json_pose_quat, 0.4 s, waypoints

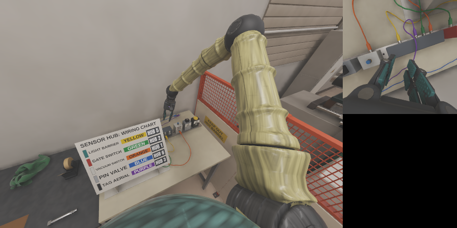R 762 -295 1054, -3 20 -98, 57 81 14, 33. Base. Camera 127 -37 1676, 69 -32 -65, -42 -91 0
{"arm": {"position": [0.762, -0.295, 1.054], "rotation": [0.044, -0.293, -0.951, -0.090], "gripper": 0.033}, "base": [0.000, 0.000, 0.000]}

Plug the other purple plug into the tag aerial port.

{"arm": {"position": [0.820, -0.374, 1.047], "rotation": [0.012, -0.456, -0.885, -0.095], "gripper": 0.035}, "base": [0.000, 0.000, 0.001]}
